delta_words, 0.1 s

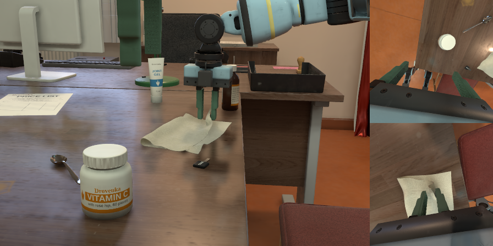R 57 255 1015, -1 100 0, 97 1 -26, 22. L -47 46 491, 0 100 0, 11 0 99, 110. Camera 283, 0 26 96, 100 -1 0

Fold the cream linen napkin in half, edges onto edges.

R left 12 up 18 away 6 cw 2 close 8 L right 0
